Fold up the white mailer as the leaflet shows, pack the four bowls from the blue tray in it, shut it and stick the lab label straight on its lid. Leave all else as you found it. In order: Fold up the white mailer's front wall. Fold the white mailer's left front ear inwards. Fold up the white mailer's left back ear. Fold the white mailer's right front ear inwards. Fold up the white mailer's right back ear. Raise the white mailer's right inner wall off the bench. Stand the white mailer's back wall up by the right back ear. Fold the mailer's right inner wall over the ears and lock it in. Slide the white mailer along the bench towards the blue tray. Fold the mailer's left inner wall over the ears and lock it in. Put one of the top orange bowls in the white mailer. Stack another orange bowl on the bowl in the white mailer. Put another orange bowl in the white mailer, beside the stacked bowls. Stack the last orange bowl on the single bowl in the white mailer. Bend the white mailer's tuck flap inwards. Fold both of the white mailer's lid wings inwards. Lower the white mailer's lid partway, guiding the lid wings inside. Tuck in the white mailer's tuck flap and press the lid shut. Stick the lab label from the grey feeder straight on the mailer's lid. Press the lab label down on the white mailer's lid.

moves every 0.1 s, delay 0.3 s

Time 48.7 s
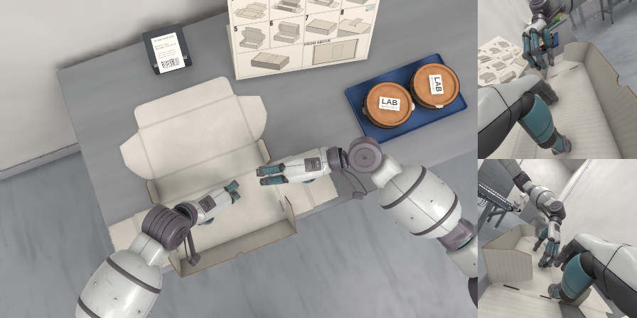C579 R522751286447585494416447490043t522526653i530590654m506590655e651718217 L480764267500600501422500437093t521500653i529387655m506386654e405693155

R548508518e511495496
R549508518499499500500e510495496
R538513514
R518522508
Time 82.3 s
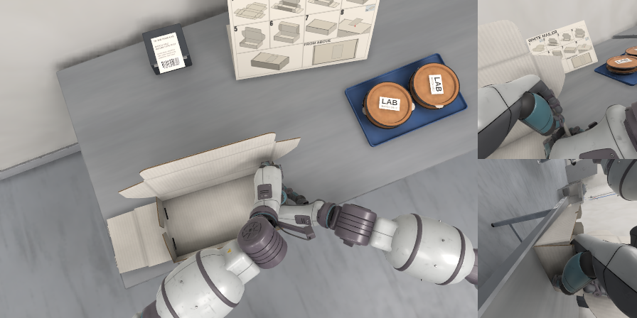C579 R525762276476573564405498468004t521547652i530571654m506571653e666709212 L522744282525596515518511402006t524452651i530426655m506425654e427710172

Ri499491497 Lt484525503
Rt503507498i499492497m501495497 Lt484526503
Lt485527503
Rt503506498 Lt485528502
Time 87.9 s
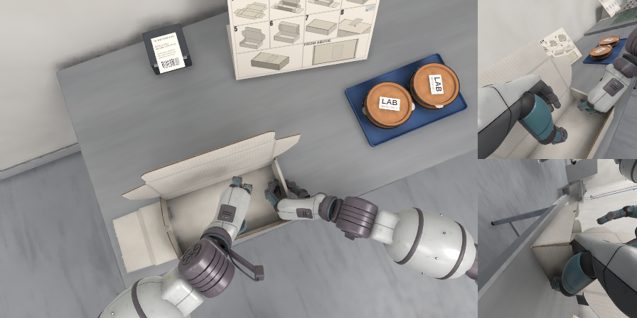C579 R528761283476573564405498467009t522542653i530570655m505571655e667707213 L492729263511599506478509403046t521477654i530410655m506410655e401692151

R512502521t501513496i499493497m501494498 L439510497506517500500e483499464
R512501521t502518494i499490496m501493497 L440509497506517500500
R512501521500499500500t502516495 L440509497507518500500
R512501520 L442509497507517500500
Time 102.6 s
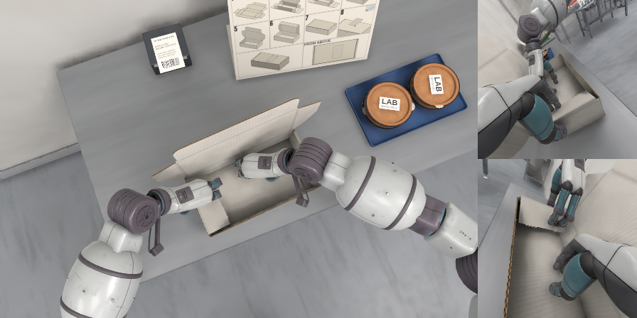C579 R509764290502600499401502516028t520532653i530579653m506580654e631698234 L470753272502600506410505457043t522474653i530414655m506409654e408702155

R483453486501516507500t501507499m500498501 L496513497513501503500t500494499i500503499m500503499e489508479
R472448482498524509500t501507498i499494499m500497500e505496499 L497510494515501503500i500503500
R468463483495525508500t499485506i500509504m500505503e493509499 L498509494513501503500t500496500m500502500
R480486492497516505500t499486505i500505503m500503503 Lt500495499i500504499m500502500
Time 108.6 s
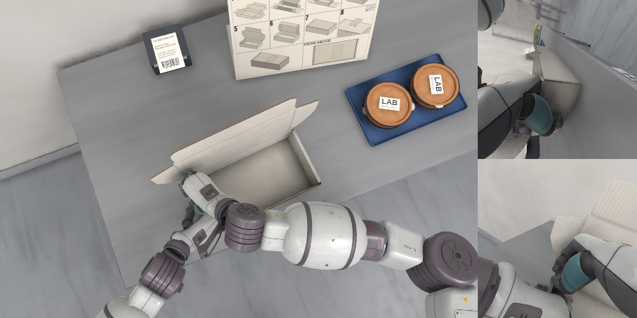C579 R465744271473596495448490585008t523546652i530575655m506574654e607708235 L466762268474573564408502460005t520455652i530429654m506429653e398712129

Rt491482503 L498504504t500502500i500497500m500497500
Rt491481503m499500501 Lt501507500i500492500m500493500
Rt491480503 Lt501509501m500494501
Rt491479503 Lt501505501m500495501
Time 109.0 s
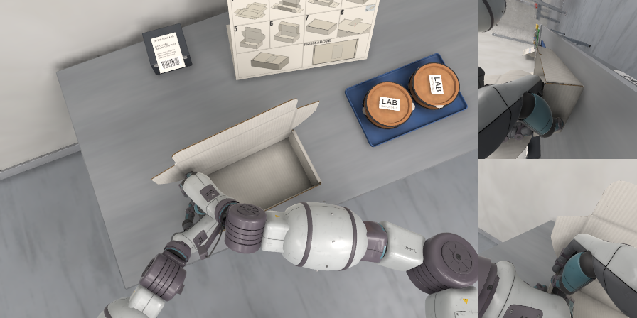C579 R465744271473596495448489585008t523547652i530575655m506574654e607708234 L466761268474573564408502460009t520457652i530428655m506427653e398711129

Rt491478503 Li500498500
Rt491477503m500500499
hold
Rt490476504 L498505505
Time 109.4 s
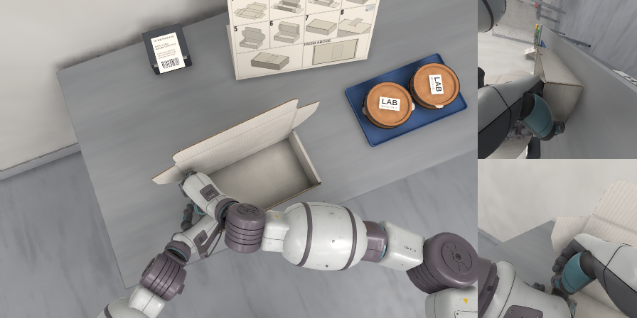C579 R465745271473596495448489585008t522546652i530575655m505574655e607708234 L466761268474573564408502460024t521465653i530420655m506420654e398711129

R499535503t490475504m501502500 L497506506
L497507507
Rt490474504 L497506507
Rt490473504
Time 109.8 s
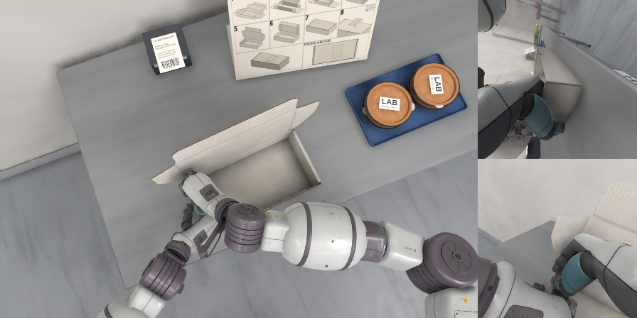C579 R465745271473596495448489585009t522545652i530575655m506573654e607708234 L466761268474573564408502460024t521464653i530420655m506420654e398712129

Rm500502501
Rt489472504
Rt489470503i500501500m499504501 Lt500501500i500499500m500499500
R500518501t490465502i500505500m499508501 L498504503t500504500i500496500m500495500
R502493500500499499500t490460501i500508500m499512500e505492503 L498503503500499500500t500506500i500494500m500493500
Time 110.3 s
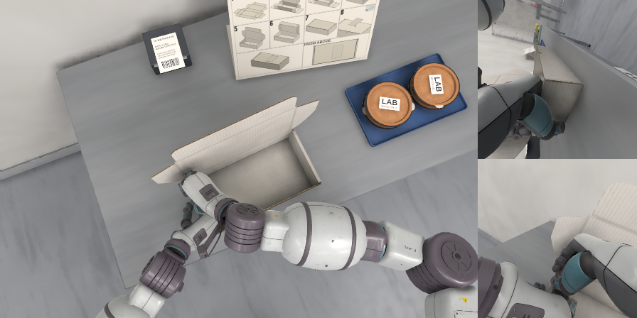C579 R465744271473596495448489585010t522545652i530575655m506574654e607708234 L466762269474573564408502460024t521464653i530420655m506420654e398712130

R516475501501494498500t491455499i500510500m500514499e518479506 L499501502500498500500
R535464502503487496500t498471497i500511500m500516499e535472505 Lt500503500
R552467503504483494500t502483497i500511500m500512500e547471502 L500489498495500498500
R560477504503481493500t503484497i500511500e553473498 L500479498489500494500
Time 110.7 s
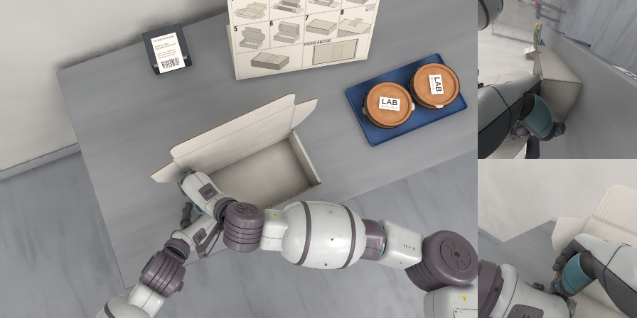C579 R465743271474596494448491585034t516526655i530579655m505581655e607706235 L465763269474573564408502460031t521468653i530416655m506415654e398712129

R562487508502481493500t505504500i500511500m500506501e553477494 L501463498482497490500e494467519
R561491511502483494500t505510501i500511500m500507500e551481490 L499451496477494488500e496464522
R562494513502488495500t504508501i500511500m500509500e549485487 L487449485479490488500e491467506
R563496515501492497500t502500501i500510500m500510500e547489484 L471460470484487488500e484475481
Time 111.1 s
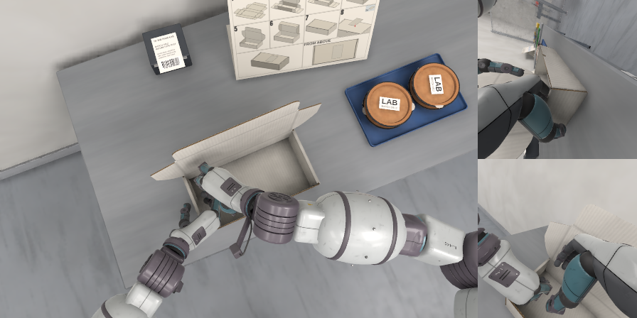C579 R487730273484599495428491569078t517498652i530595655m505597654e630693235 L466756268477579556409503459037t521470653i530414655m506413654e396705133

R562499516501494497500t501494500i500510500m500511500e546492482 L456473459488485489500e478481459
R561499517501494497500t500492500i500510500m500511500e543492481 L447480455491484490500e477482447
R561501517501495497500e540492480 L445486453492484490500e479482441
R562501518501495497500e538492479 L445486454493484490500e482480439
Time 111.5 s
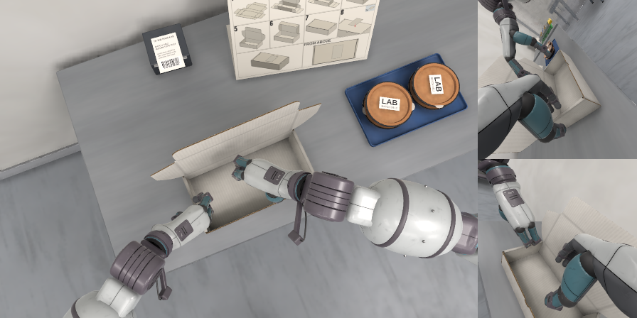C579 R510728278490599497418494557081t521507653i530608655m505607655e645689231 L461740261484593533416505446037t521470653i530413655m506413654e393695132

R562501518501495497500e535492479 L445486454493484491500e485478440
R561501518501495498500e533492479 L445486453493484491500
R561501518501495498500 L444486452492484491500
R560500517501495497500 L444485452492484491500
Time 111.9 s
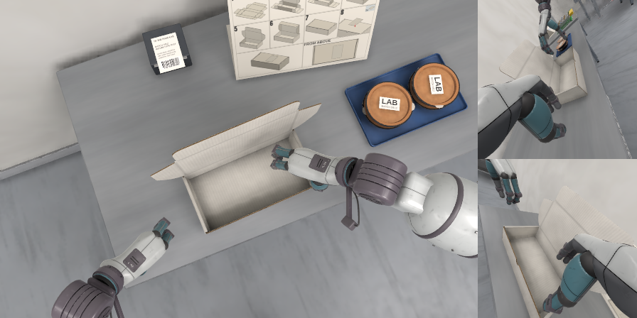C579 R539727287494600499413495549099t521498653i530617655m505618655e667684220 L436731239493598519434510426037t521471653i530413655m506413654e382685102

R543501512 L444486453493484491500
R519501506500499499500 L445486454493484491500
L460490467495488493500
R498501500500500499500 L481496486
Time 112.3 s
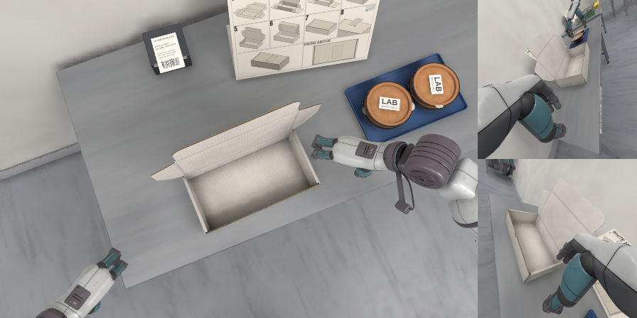C579 R564727294497600501409497542099t521498653i530617655m505618655e678682212 L414725218503600509454509412037t521471653i530413655m506413654e381675077

hold
hold
L501500500499500500500
L500500499
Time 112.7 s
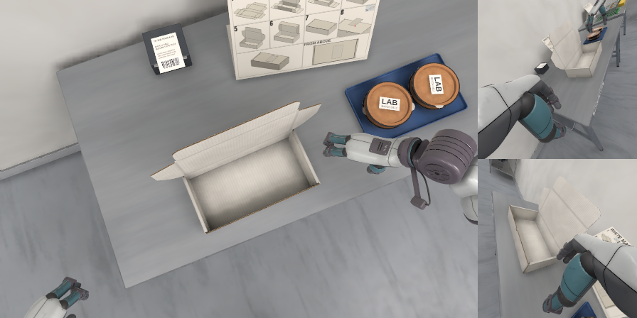C579 R566727294497600501409497542099t521498653i530617655m505618655e678682212 L401721206510599505467508406037t521471653i530413655m506413654e382671068

hold
R500500499
R501501500
hold
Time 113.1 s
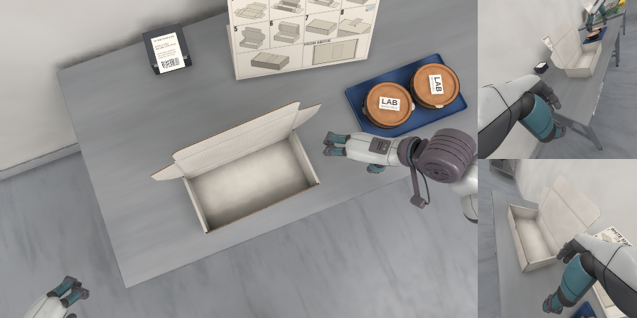C579 R566728295497600501409497542099t521498653i530617655m505618655e678682212 L401721207510599504467507406037t521471653i530413655m506413654e381671068

hold
hold
hold
B501497501
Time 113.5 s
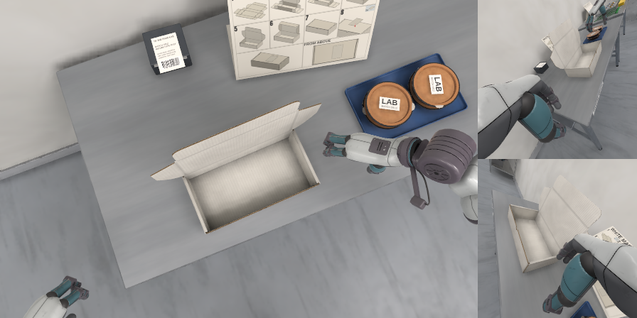C579 R567728295497600501409497542099t521498653i530617655m505618655e678682212 L401721207510599504467507406037t521471653i530413655m506413654e381671068

B503492501
B505486502
B507481503
B508476504
B509472504
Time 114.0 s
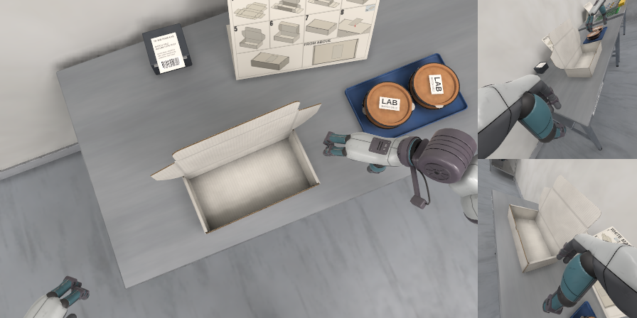C579 R567727296498600501409497542099t521498653i530617655m505618655e680682215 L402721207510599504467507406037t521471653i530413655m506413654e384671070

B510469505
B512467505
B513465506
B513463506
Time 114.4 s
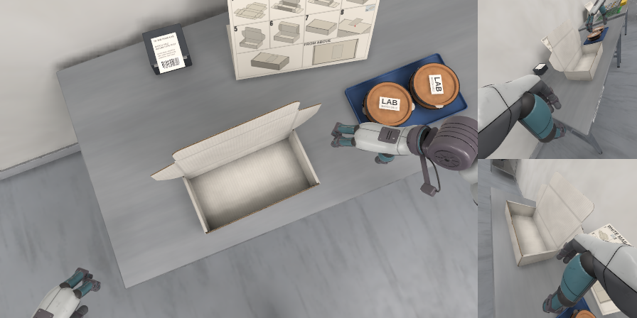C579 R574728303498600501409497541099t521498653i530617655m505618655e688682223 L410721213510599504468507405037t521471653i530413655m506413654e394671075

B513462506
B513463506
B513464506
B512465505
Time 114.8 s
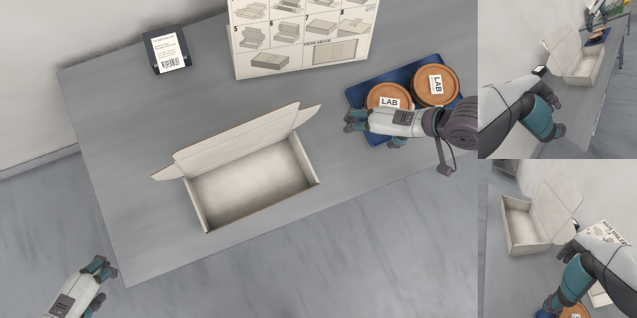C579 R583728314497600501408497539099t521498653i530617655m505618655e698682236 L420722221510599504470507405037t521471653i530413655m506413654e407671083

B511467505
B510471505
B509475504
B507479503
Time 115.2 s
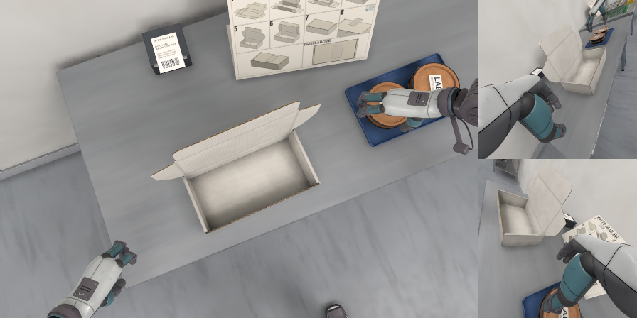C579 R591728323497600501407497538099t521498653i530617655m505618655e706682246 L429721228510599504471507404037t521471653i530413655m506413654e416671088

B506483503
B504488502
B502493501
hold
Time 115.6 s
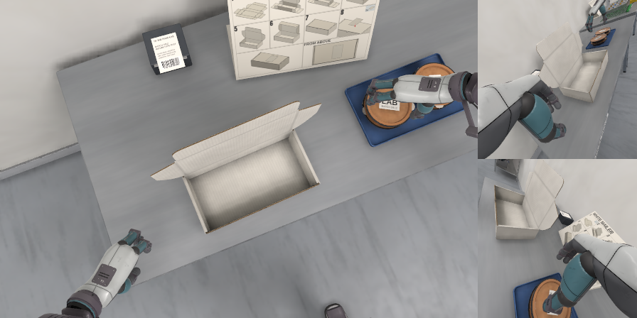C579 R597728331497600501407497536099t521498653i530617655m505618655e713682255 L437721234510599504472507404037t521471653i530413655m506413654e425671094

hold
R499499499
hold
hold
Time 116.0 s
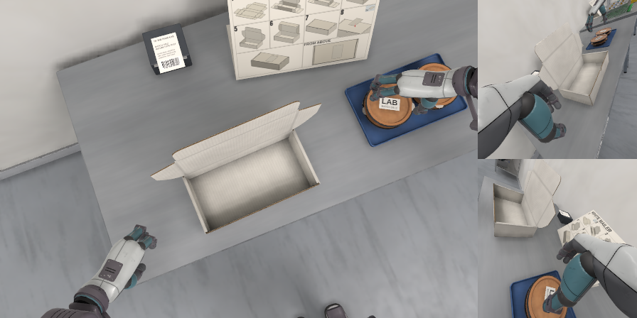C579 R599728333497600501407497536099t521498653i530617655m505618655e715682258 L439721235510599504473507404037t521471653i530413655m506413654e428671096

hold
hold
hold
hold
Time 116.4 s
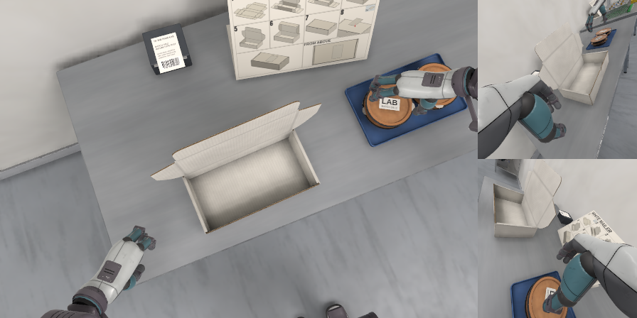C579 R599728333497600501407497536099t521498653i530617655m505618655e715682258 L439721235510599504473507404037t521471653i530413655m506413654e428671096

Rt500495500i500506498m500502500
Rt499482496i500520491m500513495
Rt500470489i500530485m500528488
Rt504468482i500529483m501530484
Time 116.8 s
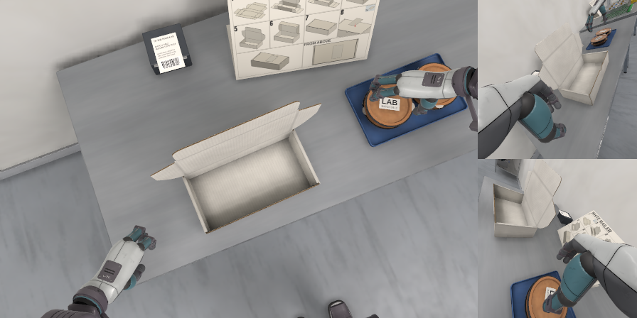C579 R599728333497600501407497536099t521498653i530617655m505618655e715682258 L439721235510599505473507404037t521471653i530413655m506413654e428671096

Rt502475482i500523484m501526484
Rt498487489
Rt498493493m500509493
Rt499498497
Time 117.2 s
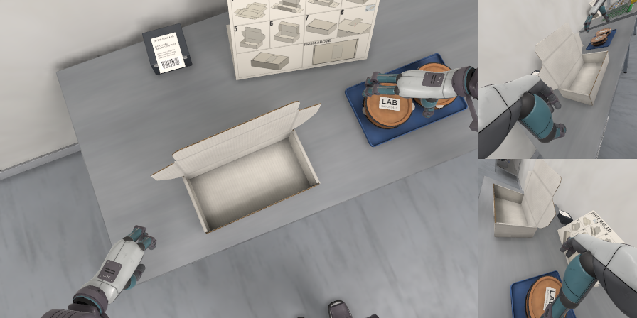C579 R599728333497600501407497536119t524466641i530650638m506648641e715682258 L439721235510599504473507404037t521471653i530413655m506413654e428671096

Rt500499497
R503504503500501500500t500506506i500497503m500497503
R512517513500506500500t500512510i500494506m500493507
R518531521500509500500t500511509i500491508m500490509
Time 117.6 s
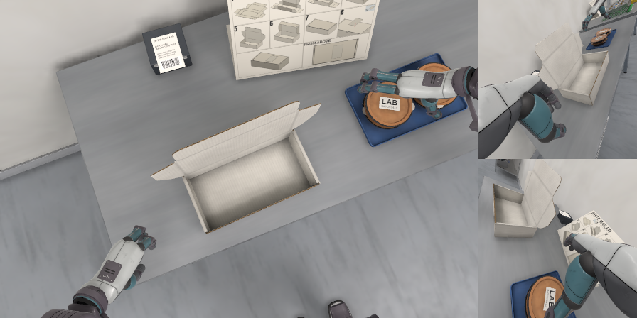C579 R599728333497600501407497536119t522456631i530659631m506660632e715682258 L439721235510599504473507404037t521471653i530413655m506413654e428671096

R516542517500507500500t500506504i500490509m500489509
R510540510500504500500i500495504m500495504
R504524504i500495504m500496503
R501507501
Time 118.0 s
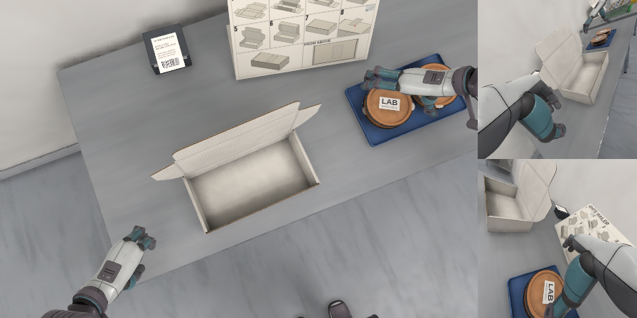C579 R604736339497600501410497544119t521466640i530652638m506652640e716686256 L439721235510599505473507404037t521471653i530413655m506413654e428671096

Rt500501501
Rt500501501
R500500500t500501500
Rt500501500m500501500
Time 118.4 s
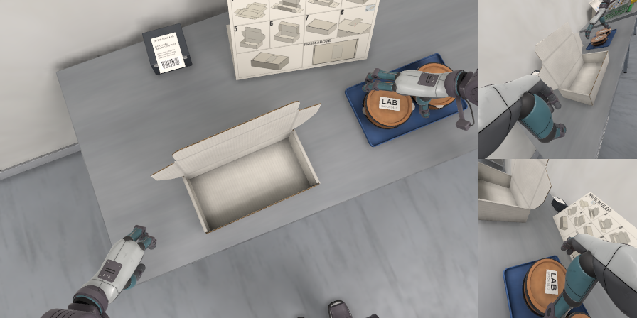C579 R606745340497600501411497546119t522468641i530646643m506646644e716688256 L439721235510599505473507404037t521471653i530413655m506413654e428671096

R499505500i500497501m500499501
R498516498i500499500m499500500e499503500
R498526497t500501500i500501500e499506499
R499529499e499507499
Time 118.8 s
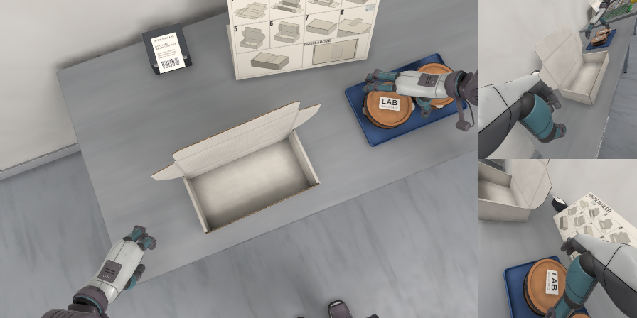C579 R606745340497600501411497546119t522470642i530646643m506647644e716688256 L439721235510599504473507404037t521471653i530413655m506413654e428671096

R500524500i500501500
R500512500
Rm501500500
hold
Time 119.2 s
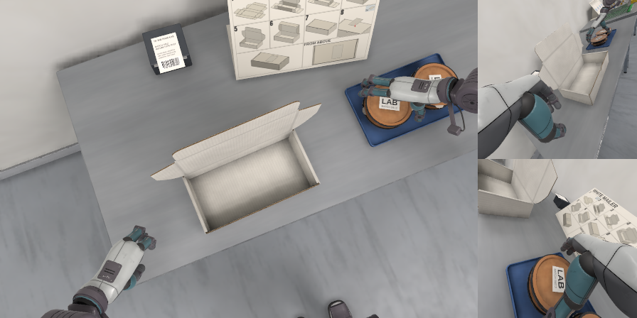C579 R605756340498600501411498546119t522471642i530646643m505646644e715691256 L439722235510599504473507404037t521471653i530413655m506413654e428671096

hold
Rt500503503i500496503m500497503
R500501500t500505504i500494504m500495504
Ri500494504m500495504
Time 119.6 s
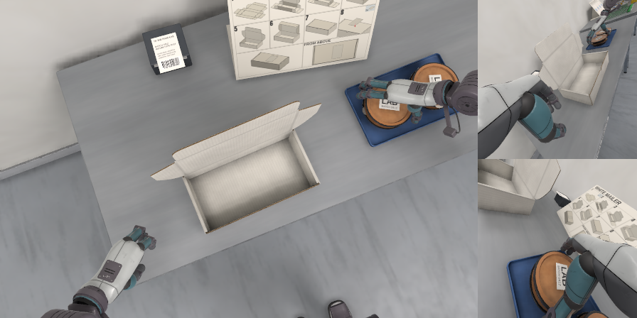C579 R605757340497600501411497546119t522471642i530646643m506646644e715691255 L439721235510599505473507404037t521471653i530413655m506413654e428671096

Rt500502501i500495503m500494503
Rt500502501m500496503
hold
Rt500502502m500499501
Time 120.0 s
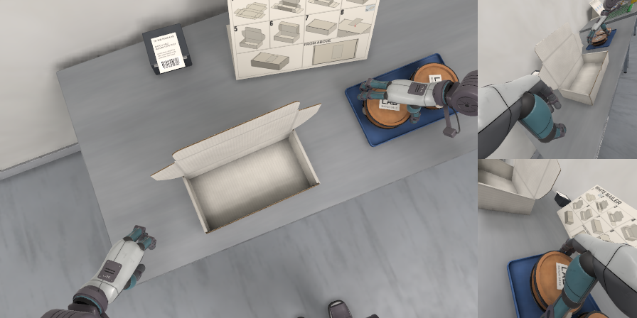C579 R605757340498600501411497546119t522475646i530640648m506641648e715691255 L439721235510599504473507404037t521471653i530413655m506413654e428671096

Rt500499499i500498501m500499500
Rt500503501i500496502m500497501
Rt500502501i501500500m499500500
Rt500502501i500499500m500499500
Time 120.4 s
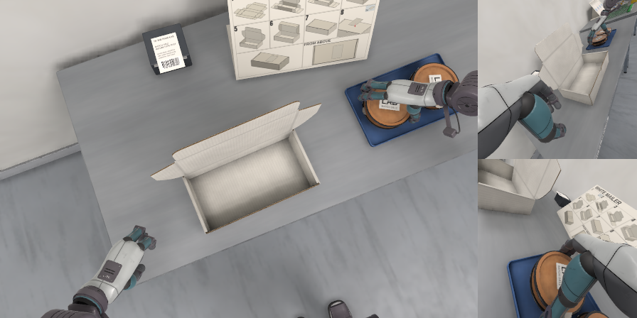C579 R605757339497600501411497546119t521477647i530638649m506638651e715691255 L439721235510599504473507404037t521471653i530413655m506413654e428671096

Rt500504501i500498501m500499500
Rt500502500i500498501m500499500
Ri500498501
hold
R500500501
hold
R500500501
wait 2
Rt500502501i499497501m500499501
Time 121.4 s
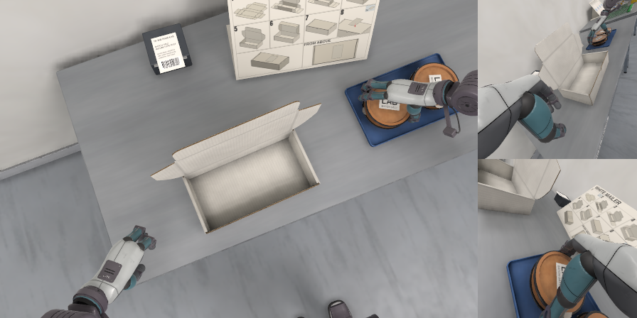C579 R605757340497600501411497546119t522479647i530636650m506636651e715691255 L439721235510599504473507404037t521471653i530413655m506413654e428671096

Rt500507503i499494502m500497501
Rt500513504i499490503m500495501
Rt499514504i500489503m500495501
Rt499512503m500495501
Rt499510503i500491503
Rt499509502i499492503
Rt499507502
Rt499506501i499492503m501496501
Ri499490503m501495501
R500498500t499511502i499487504m501493501
R500493500t499512503i499486505
R500481500t499513503i499485504m500492501
R499470500
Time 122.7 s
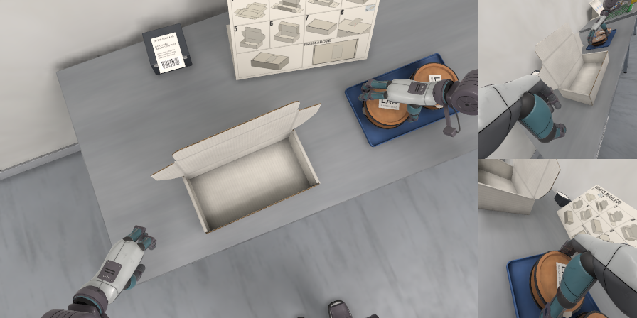C579 R605757340498600501411498546119t522482649i530636650m506636651e715691256 L439721235510599504473507404037t521471653i530413655m506413654e428671096

R494458496t499513503i499486504
R487453490
R475462477501499500500e498488504
R464478465500497500500e494493506
